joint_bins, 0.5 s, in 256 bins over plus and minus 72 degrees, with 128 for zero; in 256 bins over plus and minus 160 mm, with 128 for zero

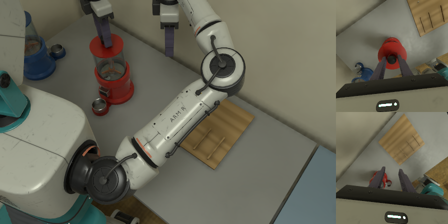R joints 115 31 -94 77 -70 103 116, 510 -179 338, 0 0 -100, -93 -37 0, 50. L joints 112 13 -99 71 -69 94 19, 514 54 283, 0 1 -100, -61 -80 -1, 42. Torso joints 358. Base. Camera -126 -434 996, 52 21 -83, 37 -93 0

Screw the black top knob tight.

128 128 128 128 128 128 128 99 136 126 115 127 140 121 226 83 128 128 128 128
